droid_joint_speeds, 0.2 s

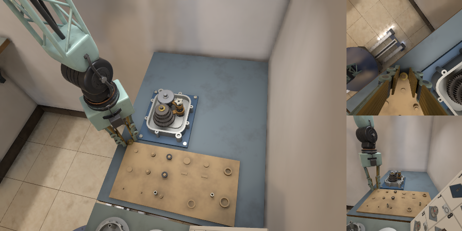R joints 23 40 137 -2 3 -64, 513 -201 27, 0 0 -100, 68 -73 0, 28. Torso joints 155. Camera 213 -510 733, 50 20 -84, 23 -97 -10

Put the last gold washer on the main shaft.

[0.00, 0.00, 0.00, 0.01, 0.00, 0.03, 0.89, 0.000]
